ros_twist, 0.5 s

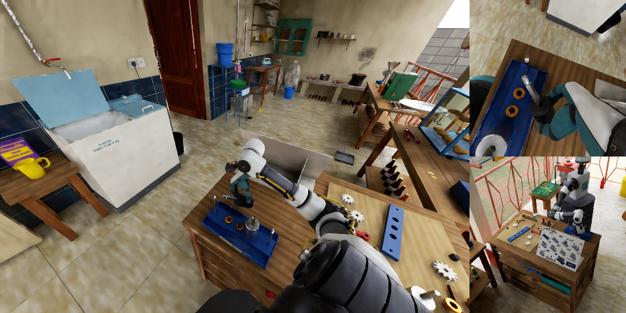R 356 -359 899, -54 8 -84, 84 8 -53, 42, tips 15 19 124, 23 76 125, 6 75 125, -10 43 56, -22 42 51. Base. Head -40 36. Camera 86 -62 1432, 59 -52 -62, -64 -76 3

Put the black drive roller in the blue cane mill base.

twist: {linear: {x: -0.005, y: 0.023, z: 0.005}, angular: {x: 0.36, y: -0.02, z: 0.25}}
gripper: {position: 0.027}
thumb: {thumb_x: 0.000, thumb_y: 0.000, thumb_z: 0.000}
index: {index_x: 0.000, index_y: 0.000, index_z: 0.000}
middle: {middle_x: 0.000, middle_y: 0.000, middle_z: 0.000}
ring: {ring_x: 0.000, ring_y: 0.000, ring_z: 0.000}
little: {little_x: 0.000, little_y: 0.000, little_z: 0.000}
cmd_vel: {linear: {x: 0.000, y: 0.000}, angular: {z: 0.000}}
head: {pan: 0.00, tilt: 0.00}
